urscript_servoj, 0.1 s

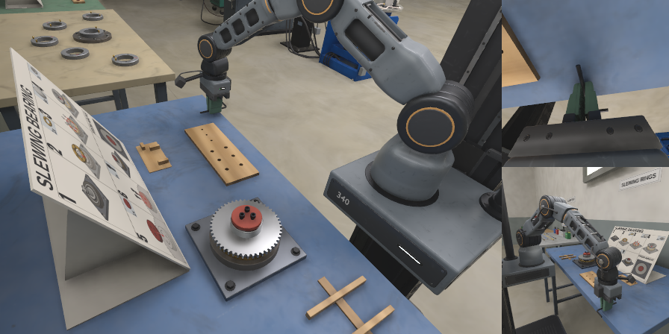R joints 70 52 75 0 52 -68, 249 -527 19, 0 0 -100, -3 -100 0, 5. Torso joints 505. Base. Camera 652 214 482, -47 -61 -63, -83 55 8
servoj([1.2259, 0.9118, 1.3097, 0.0016, 0.9154, -1.1950])
rq_move(242)
set_torso([0.505])
set_base([0.000, 0.000, 0.0000])

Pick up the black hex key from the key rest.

servoj([1.2261, 0.9127, 1.3085, 0.0014, 0.9155, -1.1966])
rq_move(255)
